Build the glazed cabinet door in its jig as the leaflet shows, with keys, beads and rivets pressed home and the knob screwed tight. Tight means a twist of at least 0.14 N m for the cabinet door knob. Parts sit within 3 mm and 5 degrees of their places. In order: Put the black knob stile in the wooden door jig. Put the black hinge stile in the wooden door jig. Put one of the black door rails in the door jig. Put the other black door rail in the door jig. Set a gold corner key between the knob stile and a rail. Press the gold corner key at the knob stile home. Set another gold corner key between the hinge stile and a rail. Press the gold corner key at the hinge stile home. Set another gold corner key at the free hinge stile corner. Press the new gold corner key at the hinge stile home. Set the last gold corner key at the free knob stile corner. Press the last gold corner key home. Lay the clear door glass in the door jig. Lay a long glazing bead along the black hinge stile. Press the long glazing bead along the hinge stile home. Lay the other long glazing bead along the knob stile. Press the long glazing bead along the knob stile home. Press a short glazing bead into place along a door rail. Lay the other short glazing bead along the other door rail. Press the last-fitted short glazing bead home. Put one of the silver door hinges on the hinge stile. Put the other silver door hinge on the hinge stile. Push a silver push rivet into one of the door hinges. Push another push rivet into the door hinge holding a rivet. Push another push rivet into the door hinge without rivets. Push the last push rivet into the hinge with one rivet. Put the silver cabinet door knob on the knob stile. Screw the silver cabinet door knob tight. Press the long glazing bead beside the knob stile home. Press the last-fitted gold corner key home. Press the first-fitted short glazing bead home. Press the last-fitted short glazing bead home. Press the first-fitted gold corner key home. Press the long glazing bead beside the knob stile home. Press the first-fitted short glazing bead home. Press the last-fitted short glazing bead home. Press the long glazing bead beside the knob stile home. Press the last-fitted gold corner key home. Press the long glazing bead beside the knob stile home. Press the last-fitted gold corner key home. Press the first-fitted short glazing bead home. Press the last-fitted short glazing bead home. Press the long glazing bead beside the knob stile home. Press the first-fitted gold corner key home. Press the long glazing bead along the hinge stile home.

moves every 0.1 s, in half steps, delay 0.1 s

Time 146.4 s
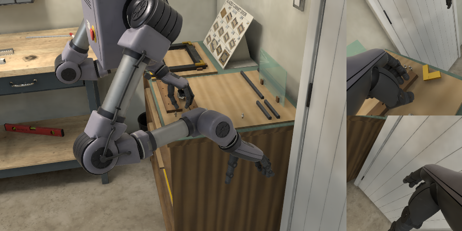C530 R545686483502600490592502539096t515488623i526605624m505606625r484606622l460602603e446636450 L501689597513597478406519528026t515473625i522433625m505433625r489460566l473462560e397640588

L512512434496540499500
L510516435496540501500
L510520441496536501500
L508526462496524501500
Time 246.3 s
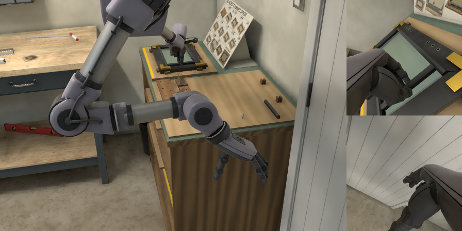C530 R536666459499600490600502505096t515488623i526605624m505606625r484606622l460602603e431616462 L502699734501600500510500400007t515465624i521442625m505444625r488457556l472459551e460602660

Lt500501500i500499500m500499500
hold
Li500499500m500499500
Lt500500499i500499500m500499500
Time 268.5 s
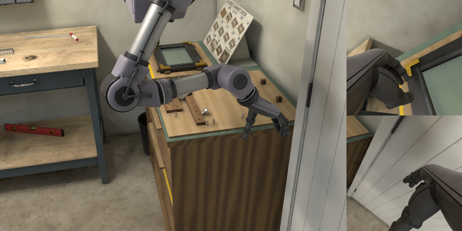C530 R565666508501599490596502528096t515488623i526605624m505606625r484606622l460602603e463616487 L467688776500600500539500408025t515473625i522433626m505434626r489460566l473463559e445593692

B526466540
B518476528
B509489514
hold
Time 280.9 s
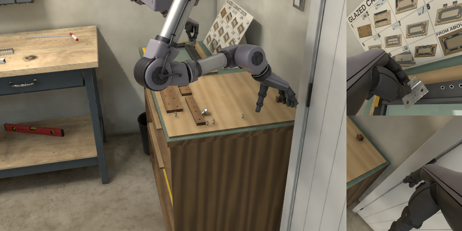C530 R579666551502600490592502539096t515488623i526605624m505606625r484606622l460602603e480616517 L519681770503600498415501447000t515460624i521447625m505449625r488457556l472459550e437592720

L513508544504540499500
L511510545504540501500
L513510544504540501500
L512518542504538499500
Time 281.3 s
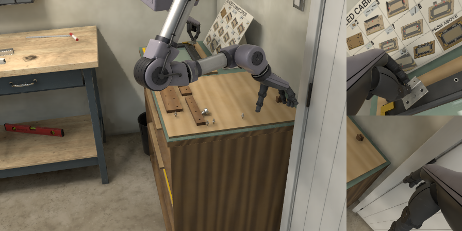C530 R579666551502600490592502539096t515488623i526605624m505606625r484606622l460602603e480616517 L522683779503600500404503472000t515460624i521447625m505449625r488457556l472459550e446594724

L511526538502536499500
L508532521502524499500
L507528508502512499500
L499520502
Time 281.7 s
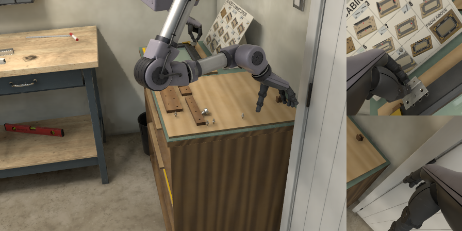C530 R579666551502600490592502539096t515488623i526605624m505606625r484606622l460602603e480616517 L524688786504600501400504492000t515460624i521447625m505449625r488457556l472459550e461601725

L499508502501502502500
hold
L500500500
hold
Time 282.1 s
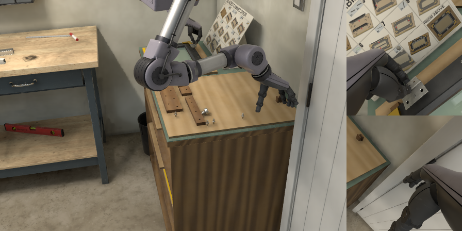C530 R579666551502600490592502539096t515488623i526605624m505606625r484606622l460602603e480616517 L524690786503600501400503494000t515460624i521447625m505449625r488457556l472459550e464603725

hold
L500498500
hold
hold
hold
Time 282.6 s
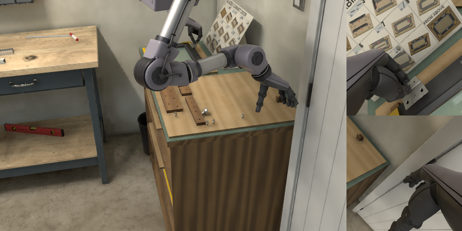C530 R579666551502600490592502539096t515488623i526605624m505606625r484606622l460602603e480616517 L524690786503600501400503494000t515460624i521447625m505449625r488457556l472459550e464603725

L502502499502502499500
L504506499504502501500
L503508497504502501500
L501508498
L500506500
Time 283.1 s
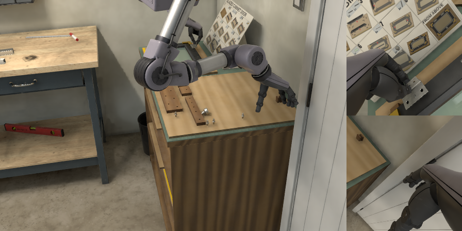C530 R579666551502600490592502539096t515488623i526605624m505606625r484606622l460602603e480616517 L525691786503600503400503495000t515460624i521447625m505449625r488457556l472459550e464603724

L501508502
L500508500
L502510499
L500510500
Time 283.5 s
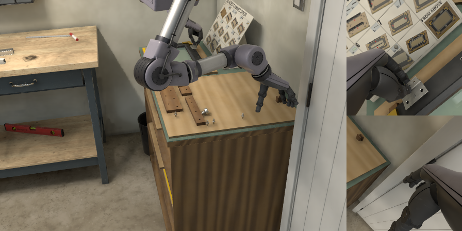C530 R579666551502600490592502539096t515488623i526605624m505606625r484606622l460602603e480616517 L525693786503600503400503495000t515460624i521447625m505449625r488457556l472459550e466604724

L500508500
L500504500
hold
hold
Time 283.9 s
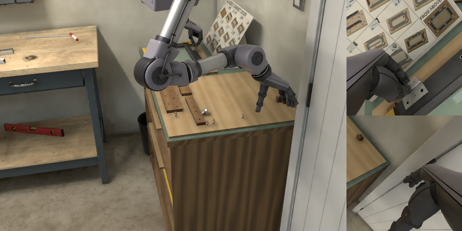C530 R579666551502600490592502539096t515488623i526605624m505606625r484606622l460602603e480616517 L525694786503600503400503495000t515460624i521447625m505449625r488457556l472459550e467605724

Lt502486495i499509497m500506497
Lt501495498i500503499m500502499
Lt500501500i500499500m500499500
L500500500
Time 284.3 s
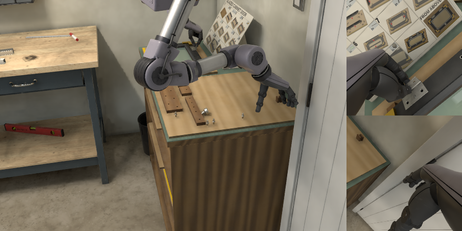C530 R579666551502600490592502539096t515488623i526605624m505606625r484606622l460602603e480616517 L525694786503600504400503495000t515460624i521447625m505449625r488457556l472459550e467605724

Li500499500m500499500
Lt500501500i500499500m500499500
Lt500503500i500497500m500497500
Lt500507500i501494500m500492500r500501503l500501502
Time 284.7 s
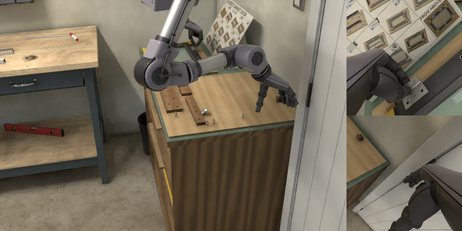C530 R579666551502600490592502539096t515488623i526605624m505606625r484606622l460602603e480616517 L525694786503600503400503495001t515462624i521445626m505447626r488457556l472459550e467605724

Lt500507500i501493500m500491500r500501505l500501504
Lt500504500m500494500r500501505l500501504
Lr500501505l500501505
Lr500501504l500501504
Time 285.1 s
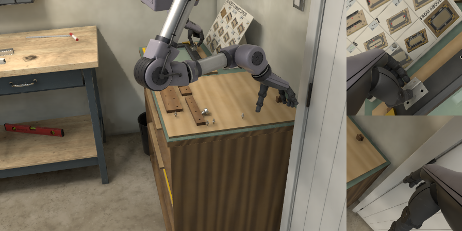C530 R579666551502600490592502539096t515488623i526605624m505606625r484606622l460602603e480616517 L525694786503600503400503495016t515469624i522438625m505438626r488458560l472461554e467605724

Lr500501504l500501504
Ll500501502
hold
L500496500
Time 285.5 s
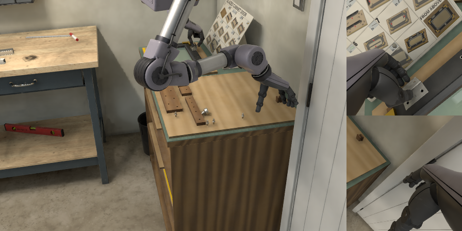C530 R579666551502600490592502539096t515488623i526605624m505606625r484606622l460602603e480616517 L525694786503600503400503495016t515469624i522437625m505438626r489459565l473462559e467605724

L500492500l500500501
L498478501
L499464498500502500500t500501500i500499500m500499500
L499452484500508500500
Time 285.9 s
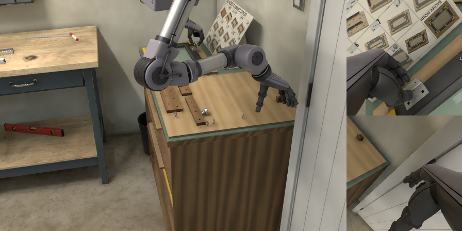C530 R579666551502600490592502539096t515488623i526605624m505606625r484606622l460602603e480616517 L525692785503600504400503495016t515469624i522437625m505438626r489459566l473462560e465604724

L499452463501518502500
L499470438503528503500
L500488421504536505500
L500498415504538505500
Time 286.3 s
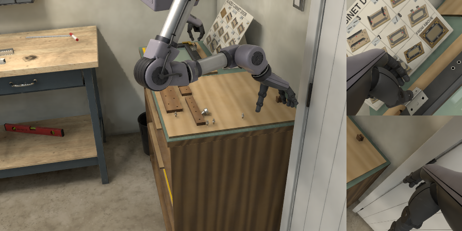C530 R578666551502600491592502539096t515488623i526605624m505606625r484606622l460602603e480616517 L524684779502600505400502507018t515470624i522437625m505437626r489459566l473462560e454597726

L501500416504540505500
L499500417504540505500
L501498416504540505500
L499498417506538505500
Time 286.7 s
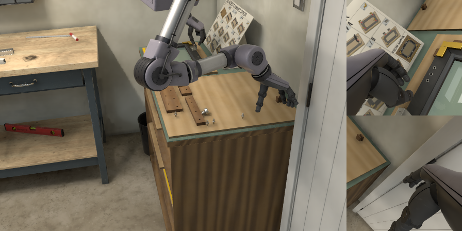C530 R579666551502600490592502539096t515488623i526605624m505606625r484606622l460602603e480616517 L524683761500600508406497534018t515470624i522437625m505437626r489459566l473462560e447594725

L499500417506538505500
L499500417505538503500
L499500425505536503500
L500498442503528503500
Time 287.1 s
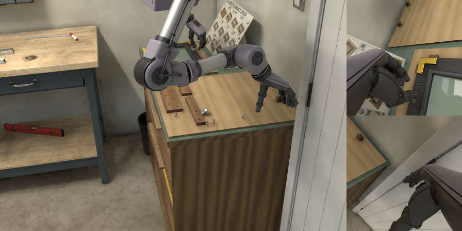C530 R579666551502600490592502539096t515488623i526605624m505606625r484606622l460602603e480616517 L524683745499599513418492557018t515470624i522437625m505437626r489459566l473462560e443593723

L499500461501518502500
L501500481500510500500
L500500494
L499500498500500500500
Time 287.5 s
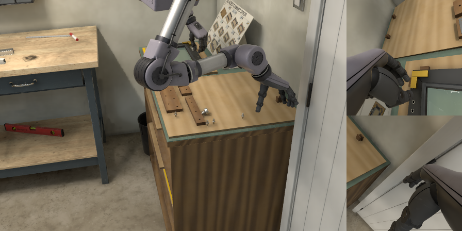C530 R579666551502600490592502539096t515488623i526605624m505606625r484606622l460602603e480616517 L524683736500599515428490569018t515470624i522437625m505437626r489459566l473462560e442595721

L500500500
hold
B499499499
B495500489
B487501472
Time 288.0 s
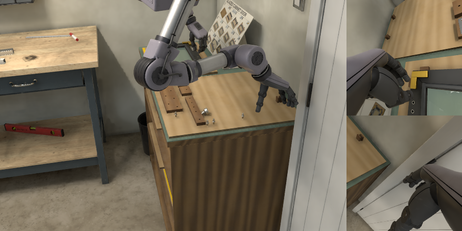C530 R579666551502600490592502539096t515488623i526605624m505606625r484606622l460602603e480616517 L524683736500599515428490569018t515470624i522437625m505437626r489459566l473462560e442596720

B481503457
B478503452
B482503460
B490501478
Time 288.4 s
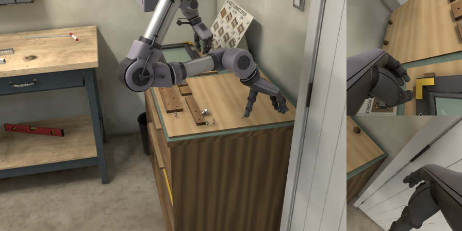C530 R566666541501600490596502529096t515488623i526605624m505606625r484606622l460602603e464616517 L531683730502599514435490576018t515470624i522437625m505437626r489459566l473462560e447596723

B493500485
B489500476
B482500460
B478500452
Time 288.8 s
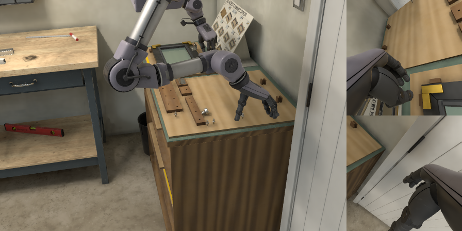C530 R558666535501600490597501523096t515488623i526605624m505606625r484606622l460602603e455616518 L535683726503599514440490580018t515470624i522437625m505437626r489459566l473462560e451596725

B481500459
B490500478
B494499485
B490498477
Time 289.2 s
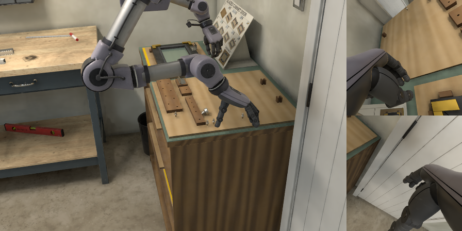C530 R542666525500600490599502512096t515488623i526605624m505606625r484606622l460602603e438616520 L541683718504599514450490586018t515470624i522437625m505437626r489459566l473462560e458596726

B483497461
B479497453
B481497458
B489498475
